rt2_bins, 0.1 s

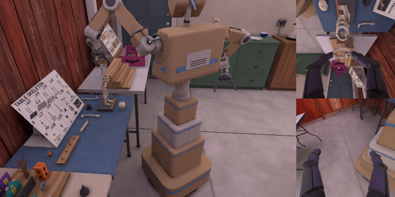R -112 -325 163, -65 56 -51, 74 62 -26, 126, tips 0 -74 146, 0 74 147. L 375 442 355, 42 -26 -87, 53 85 0, 43, tips 0 21 146, 0 -38 146. Base. Camera -928 819 881, 74 -43 -53, -51 -86 -1

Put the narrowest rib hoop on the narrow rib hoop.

0 128 128 128 128 128 128 0 128 128 128 128 128 128 128 128 127 128 127 128 198 128 128 128 128 128 128 128 128 128
